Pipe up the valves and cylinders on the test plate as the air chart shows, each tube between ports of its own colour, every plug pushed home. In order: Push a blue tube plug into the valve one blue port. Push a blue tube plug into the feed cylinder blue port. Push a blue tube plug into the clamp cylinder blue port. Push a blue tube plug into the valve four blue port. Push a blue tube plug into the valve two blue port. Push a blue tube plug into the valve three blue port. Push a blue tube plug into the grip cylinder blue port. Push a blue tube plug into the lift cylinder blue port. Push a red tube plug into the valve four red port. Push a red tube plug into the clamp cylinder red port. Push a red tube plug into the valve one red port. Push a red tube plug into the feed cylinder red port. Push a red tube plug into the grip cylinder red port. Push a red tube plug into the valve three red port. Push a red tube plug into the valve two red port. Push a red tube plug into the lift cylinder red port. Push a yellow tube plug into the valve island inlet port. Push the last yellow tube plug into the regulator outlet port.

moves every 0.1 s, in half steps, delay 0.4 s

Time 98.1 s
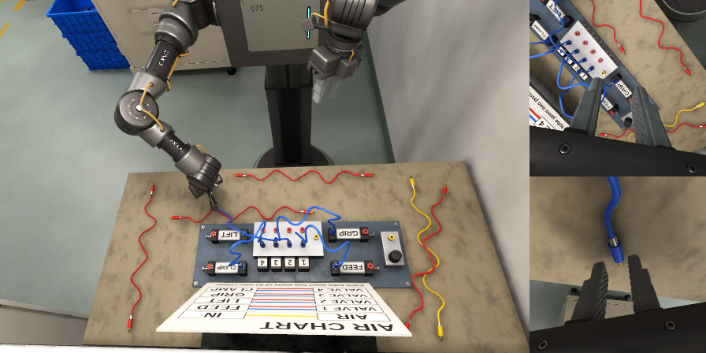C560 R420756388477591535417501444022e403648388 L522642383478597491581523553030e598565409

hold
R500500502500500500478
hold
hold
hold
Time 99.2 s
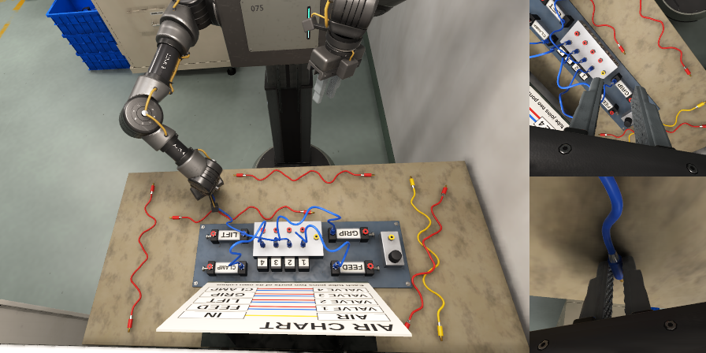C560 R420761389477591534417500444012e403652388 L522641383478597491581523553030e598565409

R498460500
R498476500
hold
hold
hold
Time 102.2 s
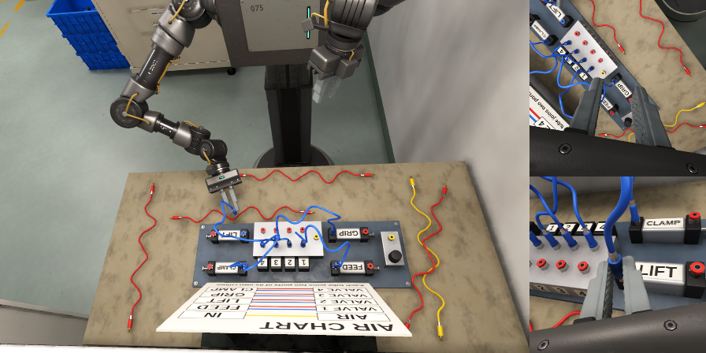C560 R454733350526540412404502473012e373682424 L522641383478597491581523553030e598565409

R504516488500500500500
hold
R502500500
hold
hold
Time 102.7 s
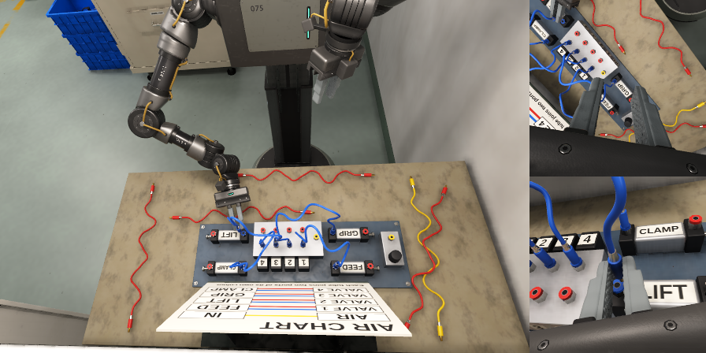C560 R456740338517539410402500482012e385689418 L522642382478597491581523553030e598565409

hold
R502500502
R508502504
R512506504
R512510500
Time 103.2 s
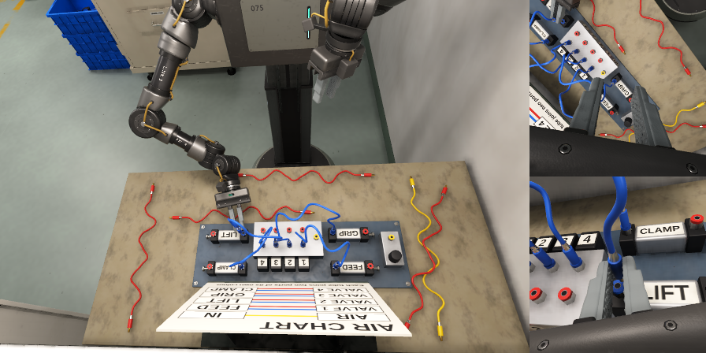C560 R456740338517539409402500482012e386689418 L522642383478597491581523553030e598565409

R506512498
R502514498
R500516500 L500500500
R500518500
R502524500
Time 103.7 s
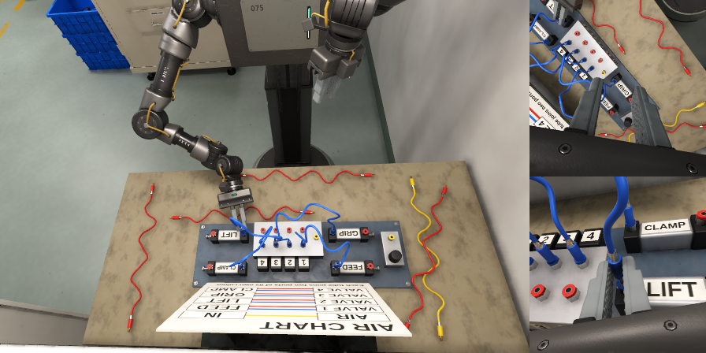C560 R458742339517539409402500482012e388691418 L522641383478597491581523553030e598565409

R504522498
R502524498
R502522498
R502514498
R502508498
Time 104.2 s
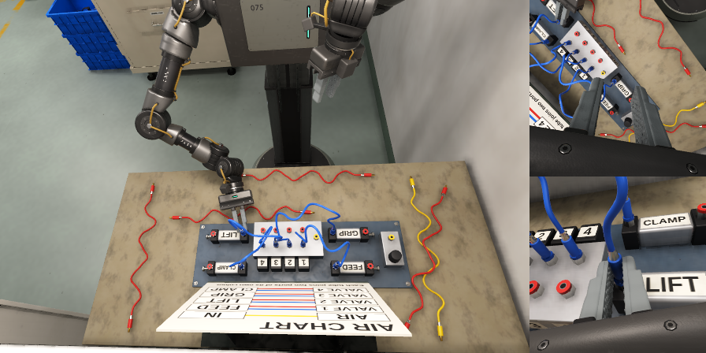C560 R458744339516538409402500482012e389693419 L522641383478597490581523553030e598565409

R502500498
R502496498
R502494498
hold
hold
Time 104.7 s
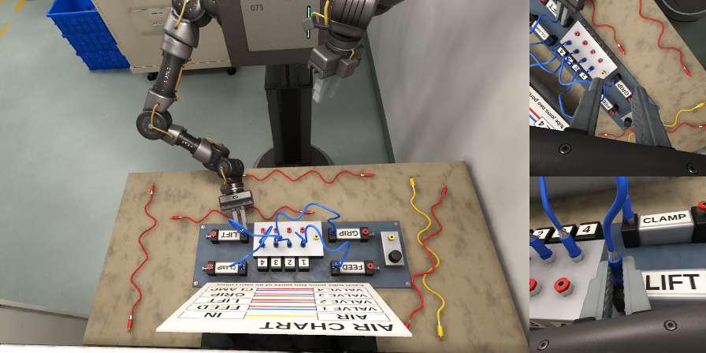C560 R458745339516538409402500482012e390693419 L522642383478597490581523553030e598565409

R504496498
R504498498498500500518
R504500498
hold
hold
R498500504500500498492
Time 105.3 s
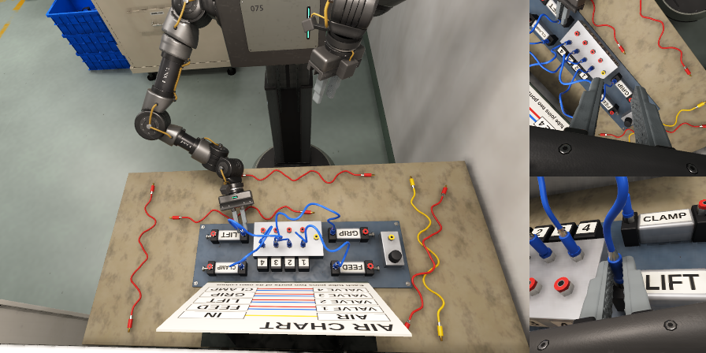C560 R458745339516540410402500482012e389693419 L522641383478597491581523553030e598565409

R494492524
R488486546500500500500
R482482572e470500528
R474480588498496500500e460498538
R462482588496480498500
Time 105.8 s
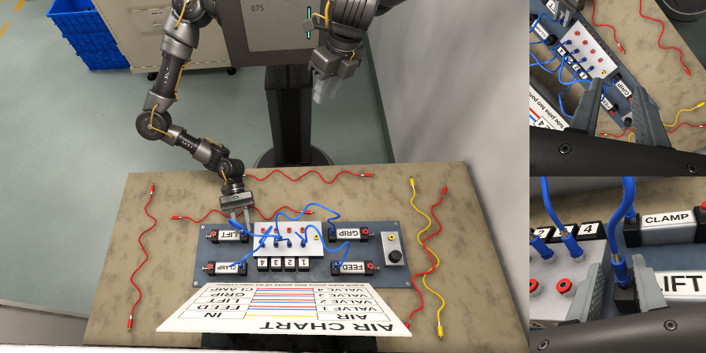C560 R459745338517539409402500482030e389693419 L523642382478597491581523553030e598565409

R448484582494462498500
R444484566496450500500
R446486552502444504500
R448486534512442512500
R448488520522446518500
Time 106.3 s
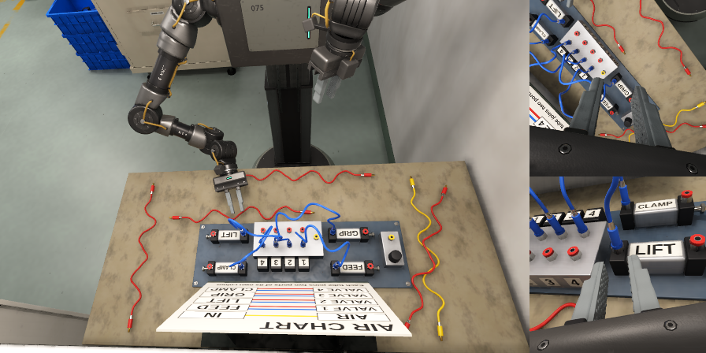C560 R453741357522538410403500476022e378691427 L523642383478597491581524553030e598565409

R436486518532456524500e452376506
R422486522540464528500
R414486528546476528500
R406486530550488530500
R404486532552498530500
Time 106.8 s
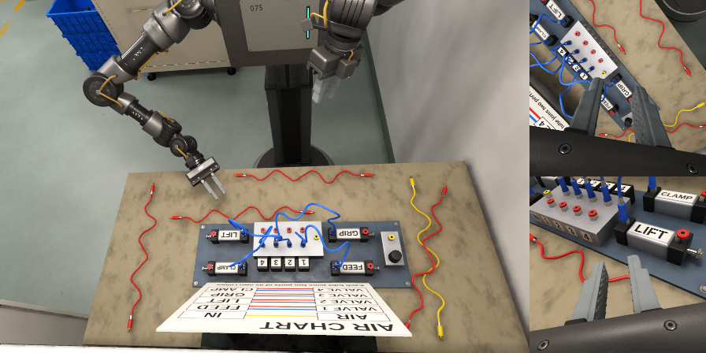C560 R440737369555543428422497438022e355664436 L522641383478597491581523553030e598565409

R404486532554504532500
R406490528552512532500
R410492524550516532500
R412496522550520532500
R416500520548524534500
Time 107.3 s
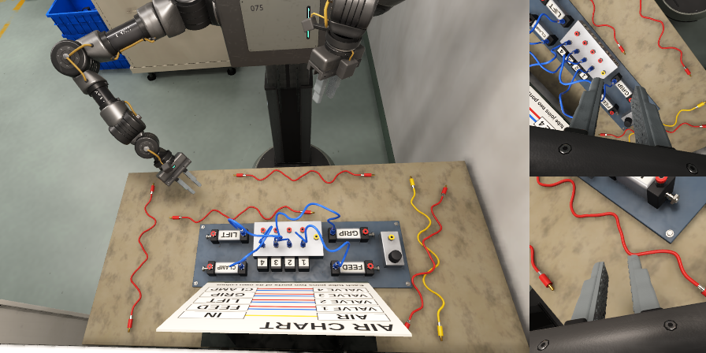C560 R416733376552579468437510423022e349640438 L522641383478597490581523553030e598565409

R420502516544528536500
R422504514542532536500
R426508514540534538500
R428514514538534538500
R432518512534534536500
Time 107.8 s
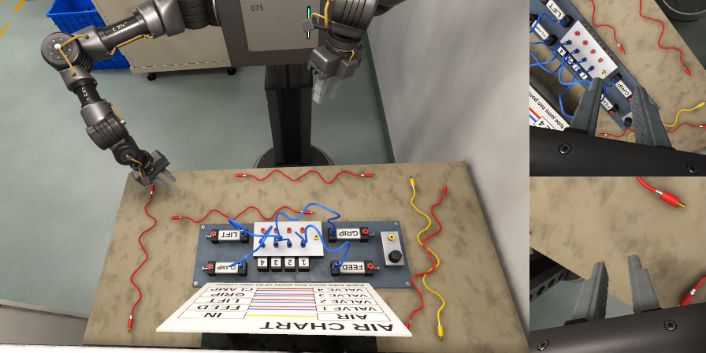C560 R393731383525597502422521441022e353631429 L522642383478597491581523553030e598565409

R436524510528530532500
R444534512518520522500
R456542514508510510500
R470542512
R486536506
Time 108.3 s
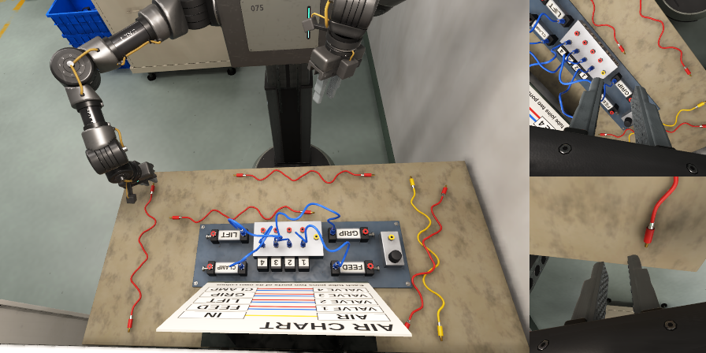C560 R374734387499595532404508473022e365632412 L522642383478597490581523553030e598565409

R496520502
R500506500
hold
hold
R498514506500504500500
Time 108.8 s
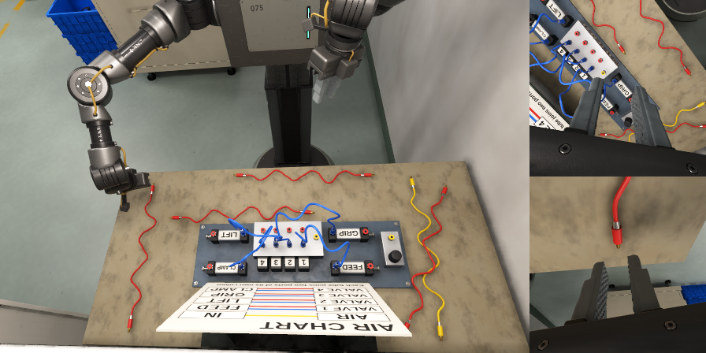C560 R364744389494591541401501483022e371641407 L522641383478597490581523553030e598565409

R498530514500510500500
R498544518500516500500
R498550516498516502500
R500548514500514502500e502544512
R500540510500510500500
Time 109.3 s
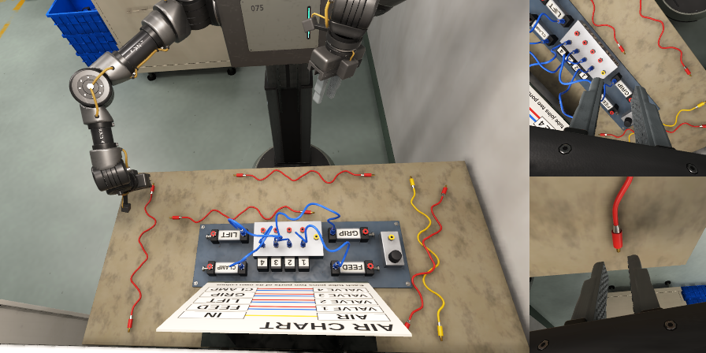C560 R364746389494591540401501484022e371642407 L522642383478597491581523553030e598565409

R500530508
R500522504498502500500
R500512500
hold
hold
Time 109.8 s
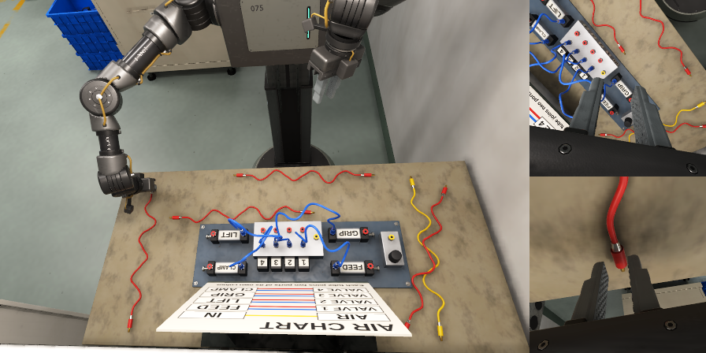C560 R364758393499591541400500497022e371652409 L522642383478597491581523553030e598565409

R500500500500500500478
hold
hold
hold
R500496502
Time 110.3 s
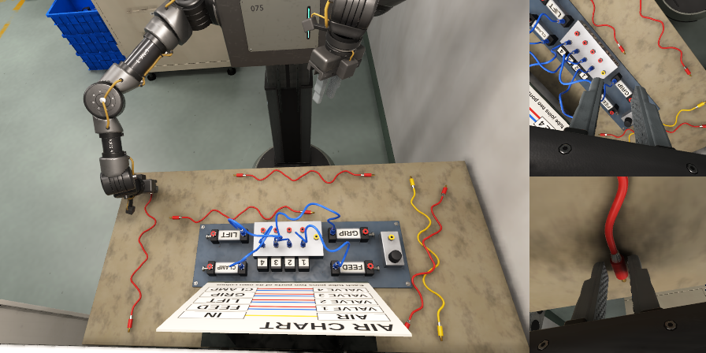C560 R363761394499591540400500498022e372655409 L522642383478597491581523553030e598565409

R500486502
R500472500
R500456500
R500446502
R500448504
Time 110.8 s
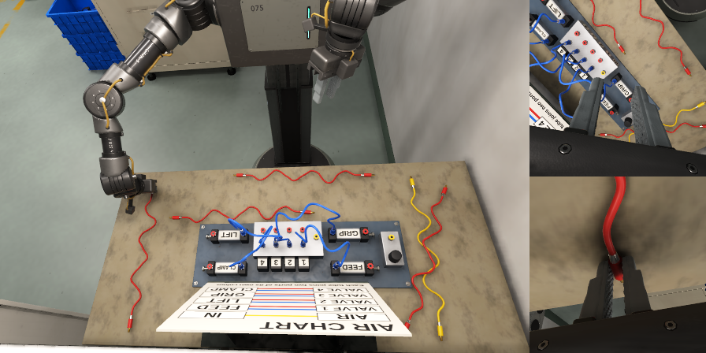C560 R363761394499591540400500498012e371654409 L522642383478597491581523553030e598565409

R502458502
R502476502
hold
hold
hold
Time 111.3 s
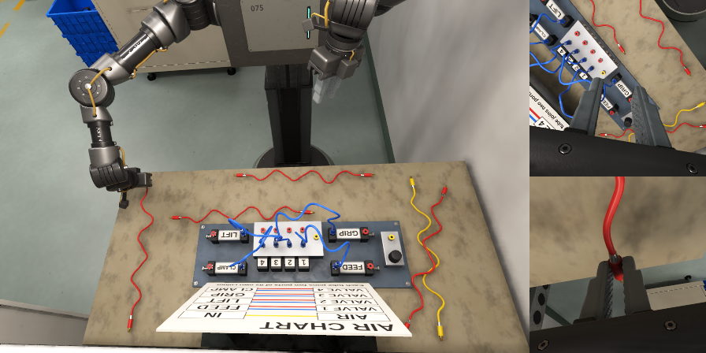C560 R363749394499592540400500498012e366646412 L522642383478597491581523553030e598565409

hold
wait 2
R500486516500498500500
R502474538498496498500
R510464562494490488500
R520462582490480478500
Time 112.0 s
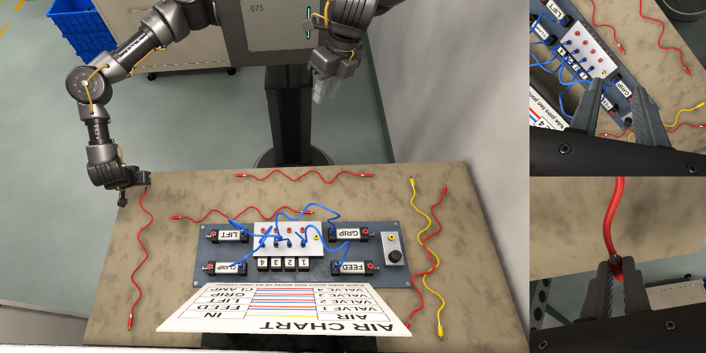C560 R364747394499591540400500498012e366644413 L522642383478597491581523553030e598565409

R532466592486472472500
R546470596482470468500
R558476592482470464500
R568480588482470464500
R578484578480472464500
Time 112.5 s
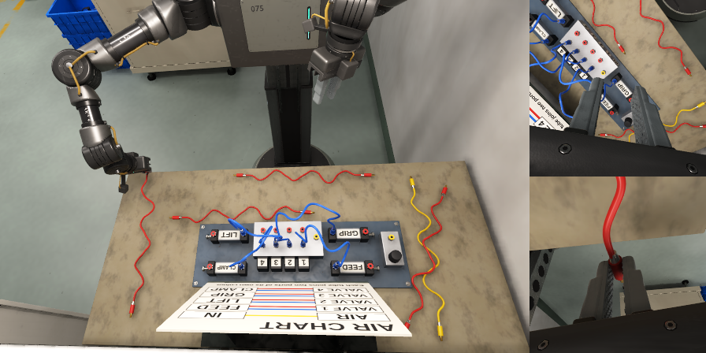C560 R366741406503593537401507489012e354638427 L522642382478597491581523553030e598565409

R588486572480472464500
R598490560480474464500
R608492548478478464500
R616494532476480464500
R618498514476482464500
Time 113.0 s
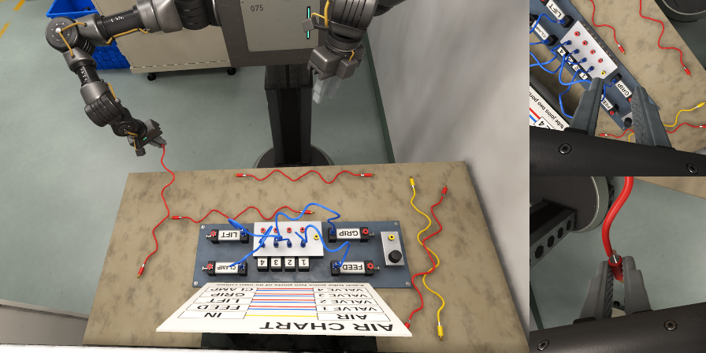C560 R381734430523594524414531459012e343636459 L522642383478597491581523553030e598565409

R620502492476486464500
R620502474474492466500
R616500454472496468500
R612498440470500470500
R602498428470508474500
